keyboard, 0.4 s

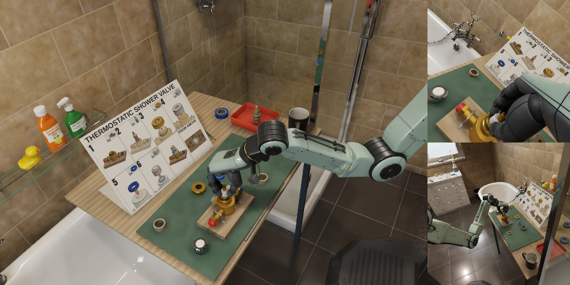R -31 750 651, -4 100 1, -91 -4 41, 11, tips 19 40 148, 31 69 150, 8 71 150, -14 51 67. Camera 1691, -6 65 76, 100 9 0

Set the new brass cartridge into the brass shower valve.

> d1 f4 s1 x11
